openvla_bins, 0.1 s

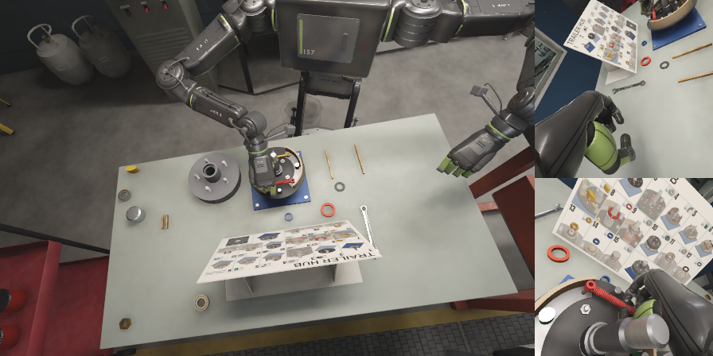R 16 23 889, 17 40 90, 10 90 -42, 0, tips 18 38 105, 19 57 107, 7 45 63, -10 43 56, -22 42 51. L 508 -34 769, 12 40 91, 82 -55 14, 8, tips 17 -31 106, 18 -64 107, 6 -43 74, -10 -40 66, -22 -39 60. Base. Camera 1761, -11 -40 -91

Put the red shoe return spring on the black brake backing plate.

128 127 127 131 129 128 0 128 128 128 128 128 128 128 128 128 128 128 128 128 128 128 128 128 128 128 128 128 21 128 128 128 128 128 128 128 128 128 128 128 128 128 128 128 128 128 128
